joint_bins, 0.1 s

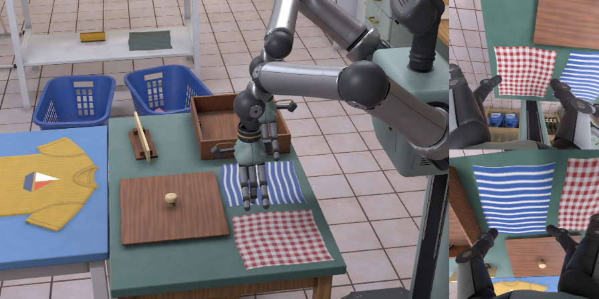R joints 132 27 -116 118 -68 30 88, 449 -112 156, 0 -1 -100, -1 100 -1, 85, tips 0 -56 145, 23 103 129, 0 47 146, -23 103 129. L joints 135 22 -126 102 -66 37 -104, 525 135 178, -1 0 -100, 2 -100 0, 85, tips 0 56 145, 23 -101 130, 0 -47 147, -23 -101 130. Torso joints 615. Base. Camera 772 1622 1191, -11 -85 -51, -99 13 -1

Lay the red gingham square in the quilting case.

125 118 134 128 130 127 141 137 128 130 128 128 128 128 128 125 128 128 128 128 125 129 127 131 130 123 131 137 128 126 128 128 128 128 128 131 128 128 128 128 128 128 128 128
